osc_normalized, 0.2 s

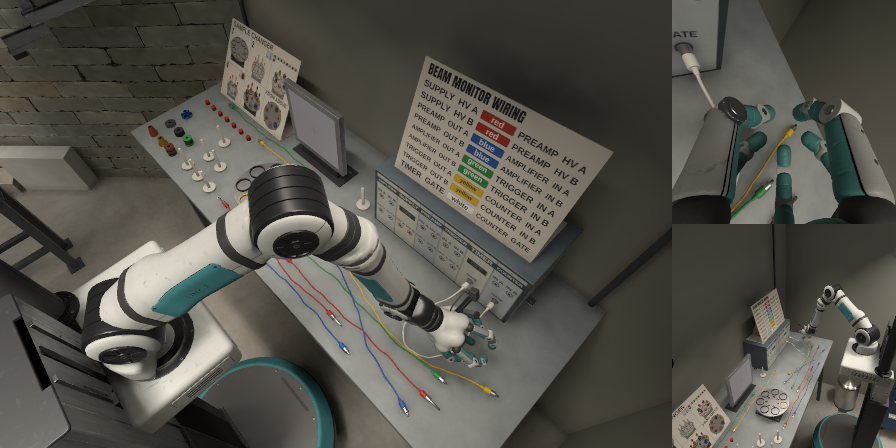R 577 -397 119, 41 -65 -64, -90 -39 -19, 42, tips 0 -29 147, 28 -9 147, 17 24 147, -17 23 147, -28 -9 146. Base. Camera 186 -435 1064, 34 46 -82, 74 -67 -7

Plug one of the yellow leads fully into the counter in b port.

[-0.027, -0.108, -0.059, 0.028, -0.003, -0.208, 0.46, 0.000, 0.000, 0.000, 0.000, 0.000, 0.000, 0.000, 0.000, 0.000, 0.000, 0.000, 0.000, 0.000, 0.000, 0.000, 0.000, 0.000, 0.000]
